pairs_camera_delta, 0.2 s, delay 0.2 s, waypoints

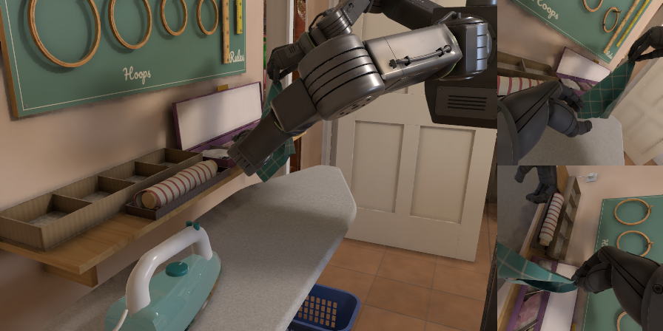R 74 -230 1154, -29 48 83, -91 13 -40, 0, tips 10 37 104, 17 41 105, 2 40 106, -11 38 102, -23 40 92. L 46 -44 1033, 64 8 77, 73 24 -64, 25, tips 13 -22 104, 18 -58 105, 3 -60 105, -10 -60 102, -24 -63 91. Base. Camera 1366, 0 -95 -30

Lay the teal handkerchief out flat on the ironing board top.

R: position x=+0 y=+0 z=+0 rotation rx=-0.2 ry=+0.0 rz=+0.1 grip=+1 thumb thumb_x=+5 thumb_y=+21 thumb_z=-10 index index_x=-1 index_y=-12 index_z=-5 middle middle_x=+2 middle_y=-8 middle_z=-3 ring ring_x=+0 ring_y=+0 ring_z=+0 little little_x=+0 little_y=+0 little_z=+0 | L: position x=+9 y=+7 z=+41 rotation rx=+5.2 ry=+3.1 rz=-5.6 grip=+3 thumb thumb_x=+0 thumb_y=+3 thumb_z=+0 index index_x=+0 index_y=-1 index_z=+0 middle middle_x=+0 middle_y=+0 middle_z=+0 ring ring_x=+0 ring_y=+0 ring_z=+0 little little_x=+1 little_y=+1 little_z=+0 | base forward=+0 left=+0 turn_left=+0.0
